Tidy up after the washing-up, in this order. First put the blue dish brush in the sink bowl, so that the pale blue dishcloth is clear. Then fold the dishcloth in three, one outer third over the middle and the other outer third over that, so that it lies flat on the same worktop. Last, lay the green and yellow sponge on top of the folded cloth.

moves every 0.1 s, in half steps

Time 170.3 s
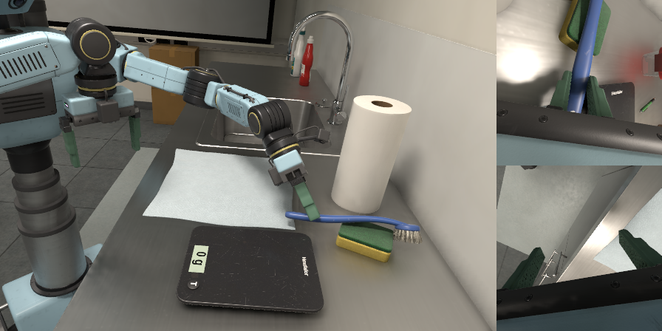C529 R433586396500600500574500568110e369551364 L537604376544569443474448418024e473571471

L490500500504508498500
L479500505508516498500
L479500517508514498500
L482500526507510497500
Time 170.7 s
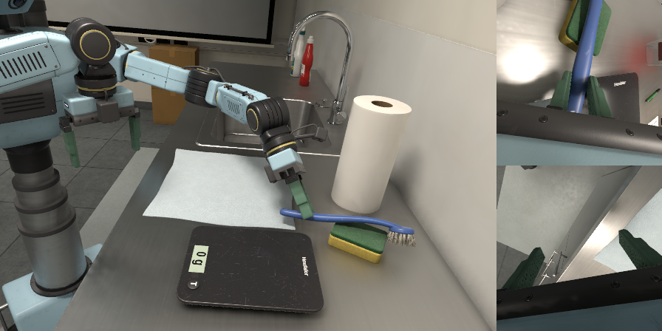C529 R433586396500600500574500568110e369551364 L534603378540571442467452418024e474571474

L481502531505510496500
L481500531504510498500
L481498531506508499500
L482498529507508497500
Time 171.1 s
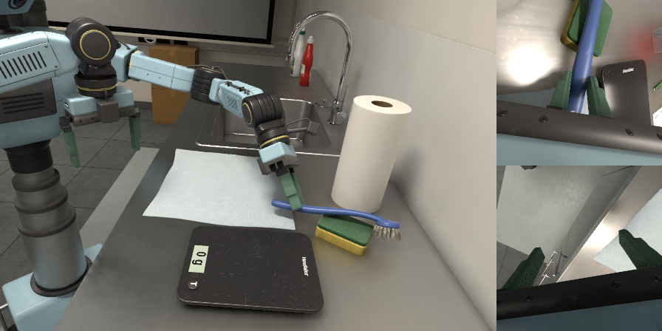C529 R433586396500600500574500568110e369551364 L530603385538573442461456419024e476572483

L486492524508506496500
L490480515511504495500
L489468502513498495500
L481462492515490493500
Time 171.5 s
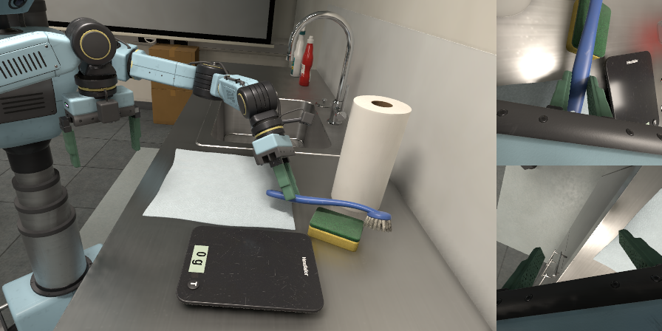C529 R433586396500600500574500568110e369551364 L527600388539576447457464417024e477570486

L460458487517480492500
L440458488520472492500
L437466496519470494500e492464458
L442480507518468495500
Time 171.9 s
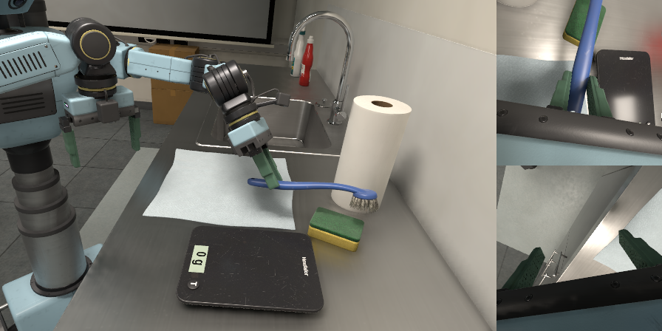C529 R433587396500600500574500568110e369551364 L516591387551579467472478406024e476563477

L450490517518466495500
L453498519518466498500
L452502521517466500500
L454502522517468500500
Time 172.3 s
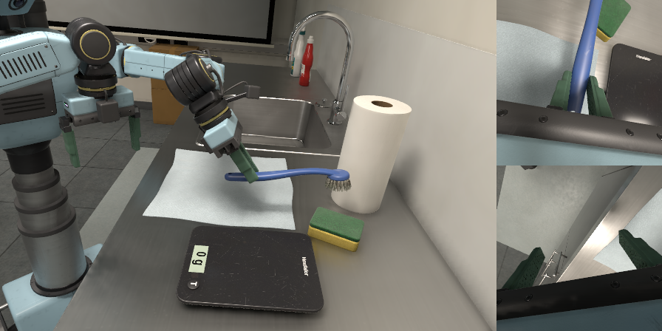C529 R433586396500600500574500568110e369551364 L505590391559581492498492400024e473560469

L460502519516474499500
L471502514510480500500
L485502507506488499500
hold
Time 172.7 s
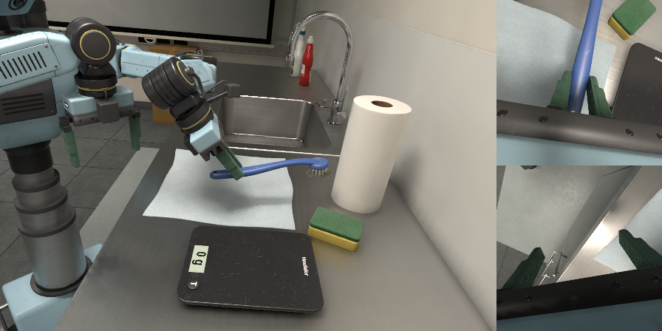C529 R433586396500600500574500568110e369551364 L499590394559580508513500401024e470559464

hold
L500500500
L499500504
L499502530e514494529
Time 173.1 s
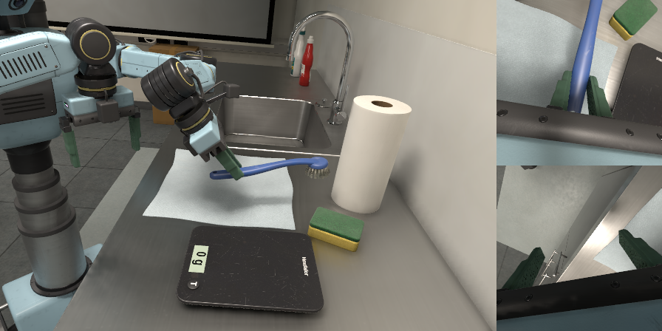C529 R433586396500600500574500568110e369551364 L499591394559580508513500401024e470559464

L499502562499498502500e525482559
L500502589499496502500e529468588
L501506605499494502500e526464600
L504506612501492503500e520478606
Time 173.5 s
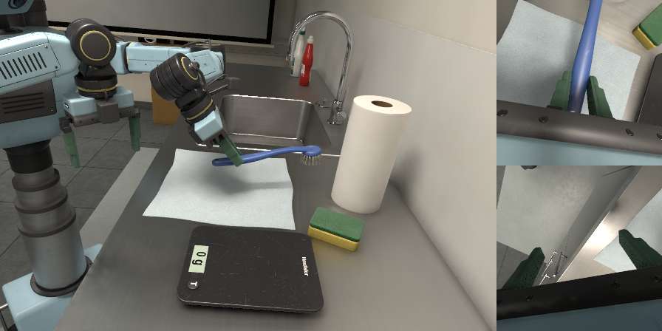C529 R433587396500600500574500568110e369551364 L499591409559580508515499401024e476554481

L507502614501490503500
L513504616502484501500e507498597
L517504613502476501500e500488589
L521504611502472501500e495492586
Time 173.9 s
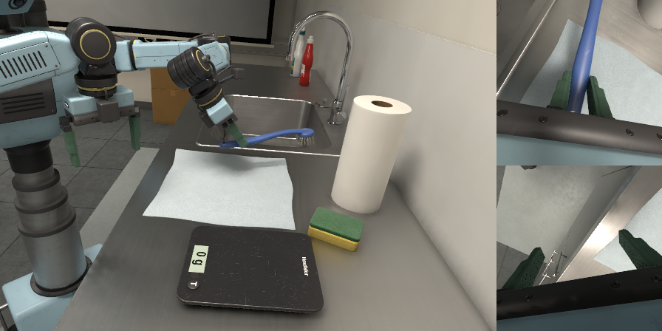C529 R433586396500600500574500568110e369551364 L501592434557581514525499403024e478552503

L523504612500474500500
L523502612500474500500
L523502612501474498500
L524502611503474499500
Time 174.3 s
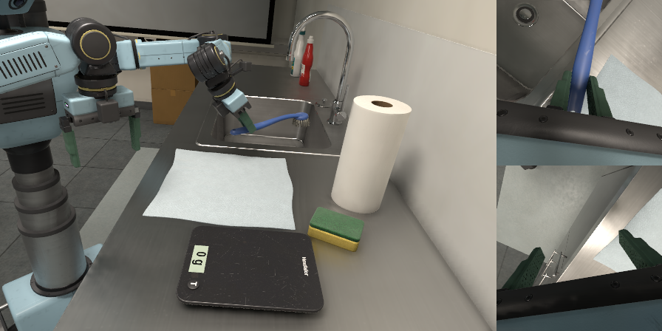C529 R433586396500600500574500568110e369551364 L507593462552581526546499411024e475554522

L525504609502474501500
L529506610500474500500
L532506609501476498500
L534508606501476498500
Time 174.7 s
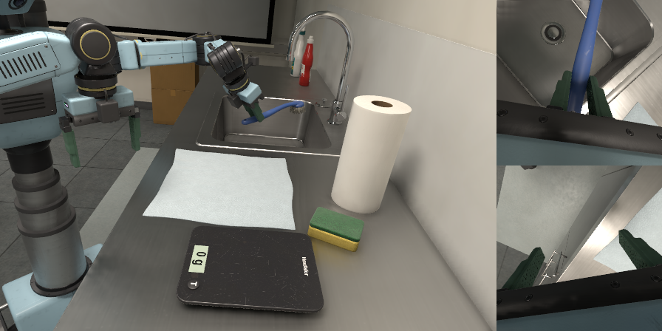C529 R433586396500600500574500568110e369551364 L514594486546581536562500422024e469558538

L535510604500474500500
L539510606500474500500
L537514602503474499500
L533534593503476499500
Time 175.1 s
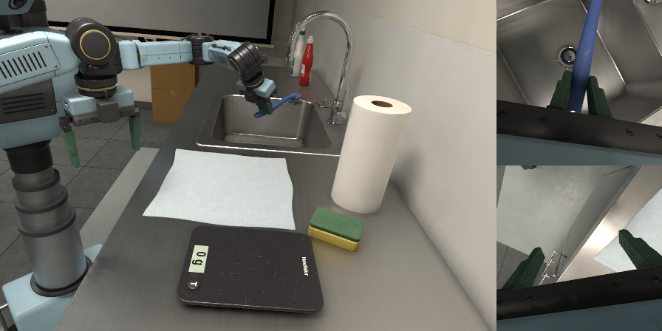C529 R433586396500600500574500568110e369551364 L521596506539581543575500434024e463560548

L526560576501480498500
L517584546
L508600517
L501608503500500500500
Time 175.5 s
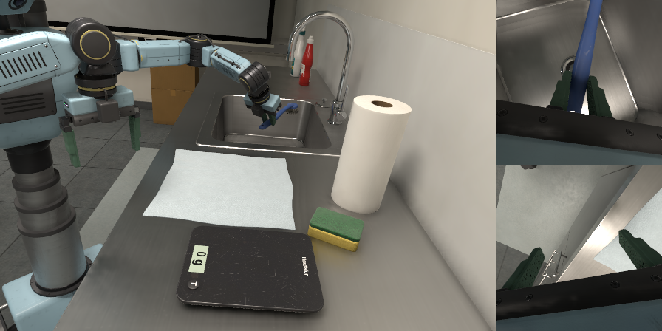C529 R433586396500600500574500568110e369551364 L526614520534581548582500443024e460562551

L498610499
L499604497
L499594497
L498576499
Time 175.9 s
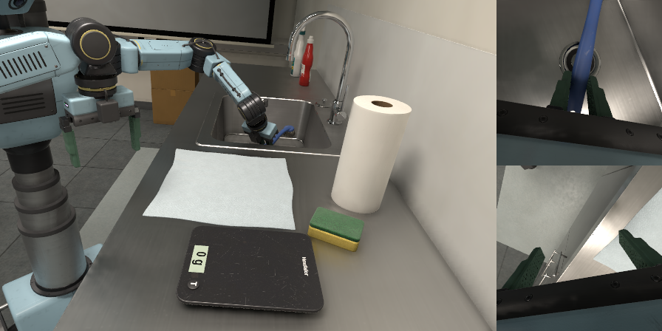C529 R433586396500600500574500568110e369551364 L526637520533581548582500443024e463565547

L498558499
L500546500
L500542500e513502485
L500526500
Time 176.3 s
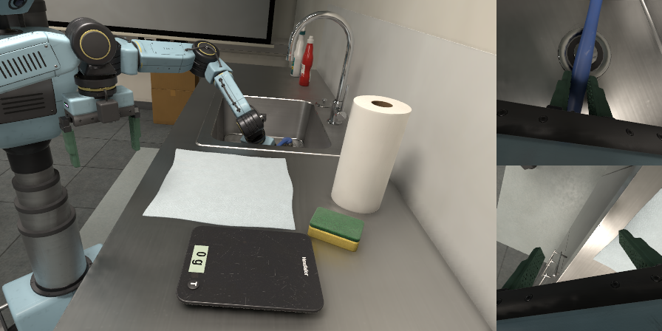C529 R433586396500600500574500568110e369551364 L526648520533581548582500443024e466566543

hold
hold
hold
L500500500500500500522
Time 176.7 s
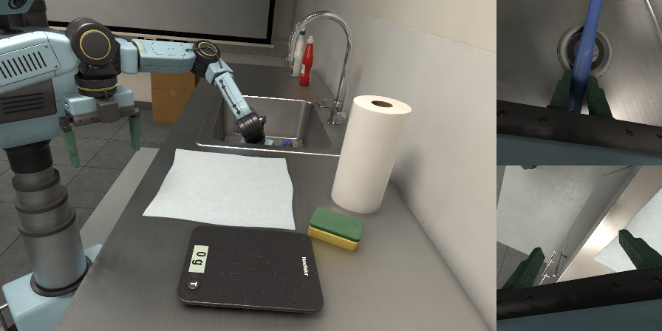C529 R433586396500600500574500568110e369551364 L526650520533581548582500443024e466566542

hold
hold
hold
L500494500
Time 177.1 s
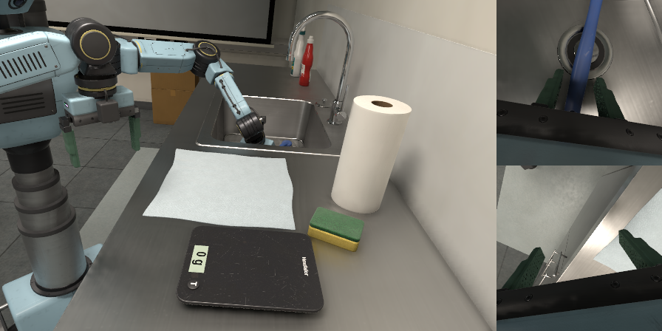C529 R433586396500600500574500568110e369551364 L526650520533581548582500443046e466566542

R502500504502504501500e499492502 L500468500
R503502509503508499495e501488503 L500438500
R506502516506510499500e502488504 L500414500
R508504520507514500493e504494505 L500398500
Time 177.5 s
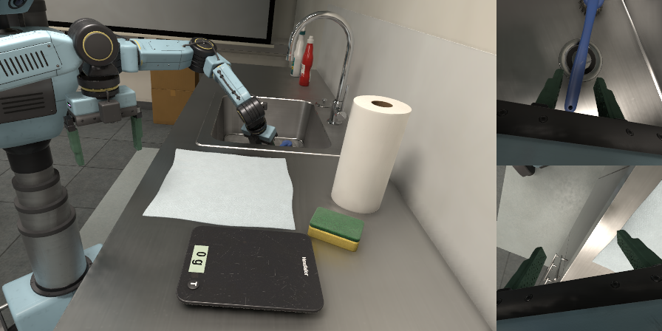C529 R434587398500600503577498564105e369549364 L526638520534581548582500443046e463564547

R512504525508520498500e509502508 L500392500
R513506531510522500496e508504510 L500394500
R513506531512524501500e508506510 L498394499
R513506531510526500495e509510508 L501394496502500501500
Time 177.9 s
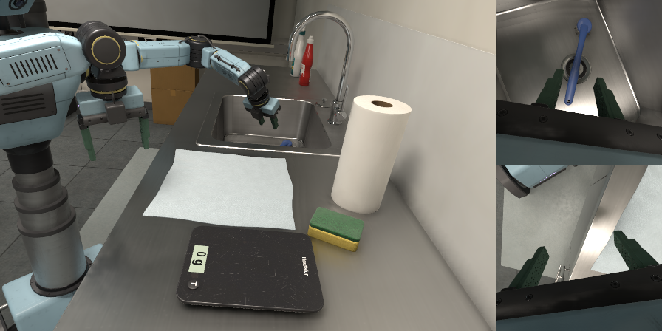C529 R437588405502599511588493547091e371549366 L526611520534581548582500443046e460562551

R515506532511524498500 L503406478502504501500
R515506532511524498495 L504426462502510504503
R515506532513524499500 L505454460500520510500
R515506532513524499496 L505478465499530512497
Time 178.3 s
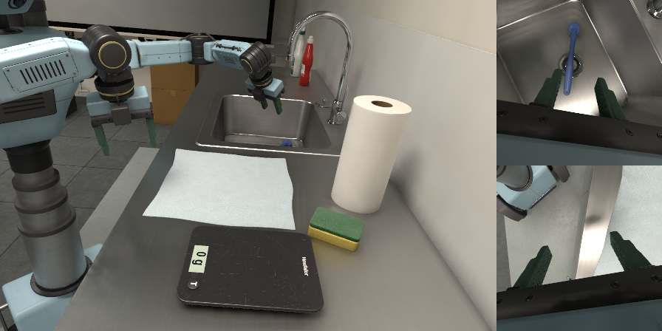C529 R440589411505598518594490532086e373552368 L526597513535582545577503436049e462560548

R515506532510524500500 L504492466500534514500
R515504532510524500495 L504494462500534514495
R516504530511524498500 L506496456500534514500
R514506529511524498495 L505500450498534513500
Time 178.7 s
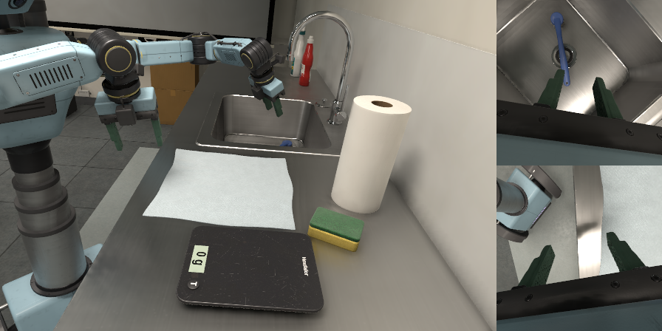C529 R443590418509597524598487513077e375554370 L527596505536586536557510418043e464559545

R513506531512524501500 L503502449498534513500
R515506532512524501496 L505502450500534514500
R516504530510526500500 L506502448500534514503
R516504530511526498495 L503502449498534513497
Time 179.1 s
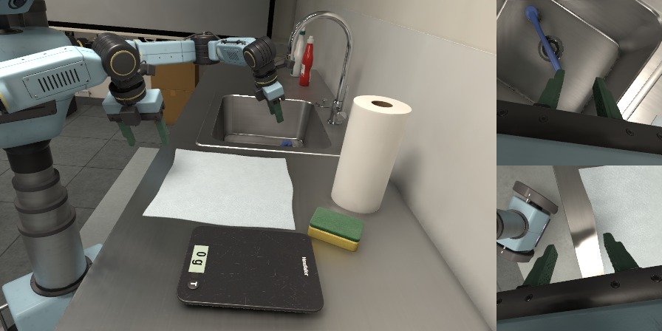C529 R447592425516594531599487490063e376556371 L528596492534591525529515405046e468558540

R516506530511524498500 L503502449498536513500
R516506530511524498495 L503502449498536513494
R516506530512524501500 L503502449500534514500
R513504531512524501495 L503502449500534514500
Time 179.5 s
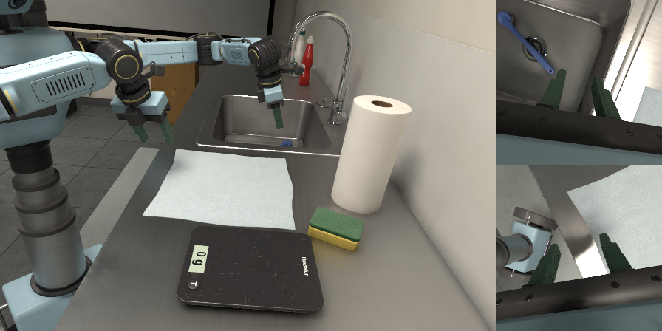C529 R451593432522591535595488471053e377558373 L529597481529594516501516401039e471557534

R514504529511524498500 L503502449498534513500e513486467
R516504530511524498496 L502500451498534513500e513484467
R516504530510524500500 L502498451499534512503e513494467
R516504530510524500495 L501502450500534514497e513498463
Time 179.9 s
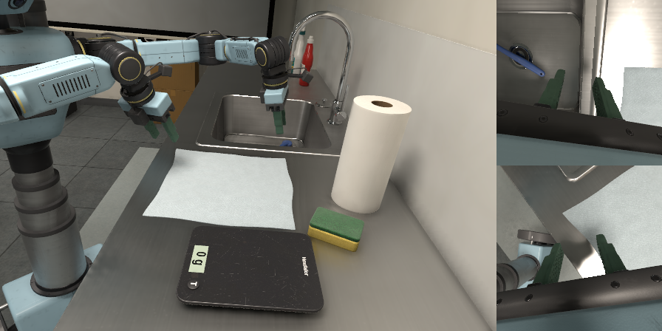C529 R454594439530588537588490453044e379559375 L529597470522597508474514404042e474555527

R516506530513524499500 L502504451500534514500e513498460
R515506527513524499496 L502502451498534513500e511496459
R515506527510524500500 L502500451498534513500e510494454
R516504530510524500495 L502500451500534514500e509492448
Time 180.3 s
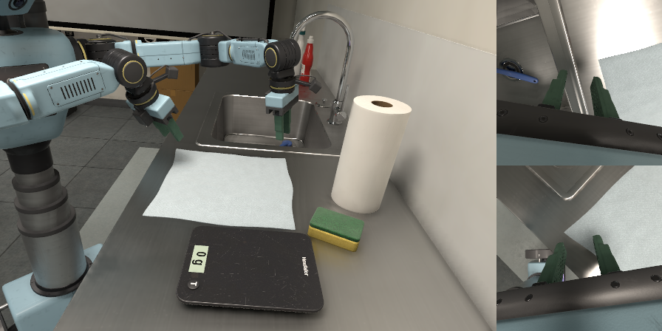C529 R458595445537585539578495437035e380561377 L530598459512599503449509415036e476554517

R515502527511524498500 L502500451500534514500e508492445
R513502523511522498500 L501500452499534512497e509496448
R509504518507516500500 L501502457499532512500
R507504515504510501500 L500502464499526512500
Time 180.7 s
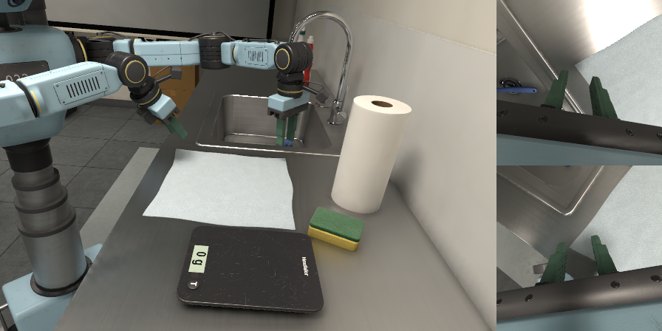C529 R460596449543582538568499427035e382561380 L530597450504600501430503428033e478553505

R506504509503508499500 L501502474500518507500
R504500505503506499503 L501500484501512503500
R501500506 L500500493
R501500503500502500494
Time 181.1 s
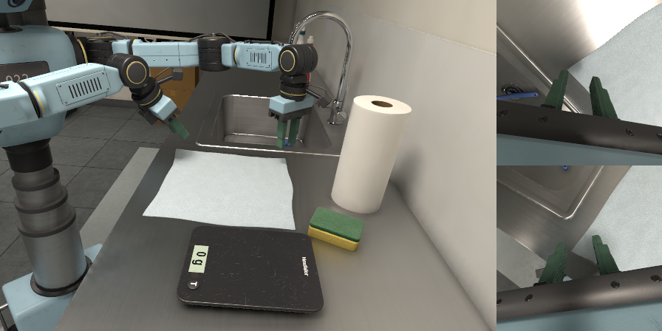C529 R461596451544581538565500424038e382562381 L530598446500600501423500436033e478553499

hold
hold
hold
hold
R502520504501498498500 L494518505497498501500
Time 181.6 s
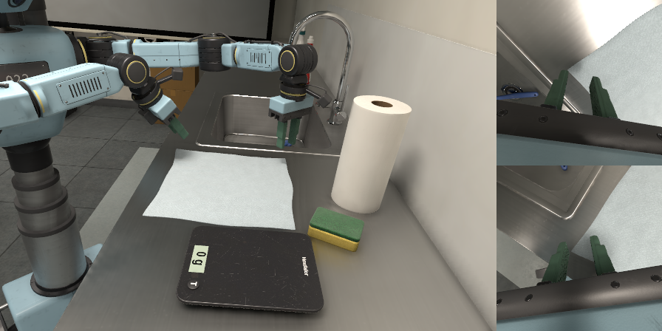C529 R461596451545581538565500424033e382562381 L530598446500600500424500435033e478553499

R504538508501496498500 L489536509
R505544511500496500500 L489544509500498500500
R503542509 L490540508500496500500
R502536504 L495536504
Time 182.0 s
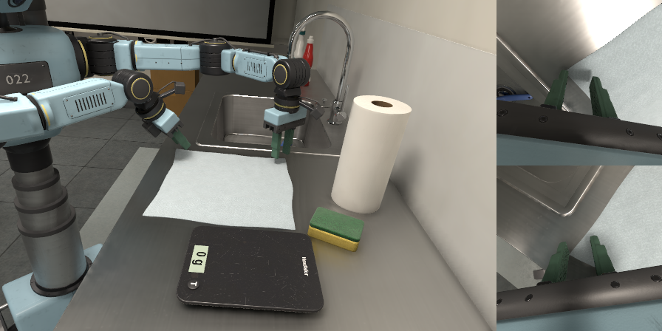C529 R462606453544581539566500425033e383567382 L527607448500600500425500433033e478557504

R502530501 L499530502
R500518500 L500518500
hold
L500500500
hold
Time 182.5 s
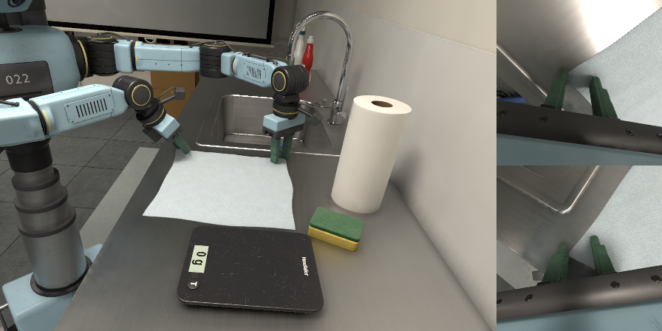C529 R462608453545580539566500425032e382569382 L527610448500600500425500433033e478559505

hold
L500502500
R500506500 L500506500
R500508500 L500508500
L500510500
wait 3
R502508501
R503510499499498502493 L500510500499500502492
R505508496 L498510496
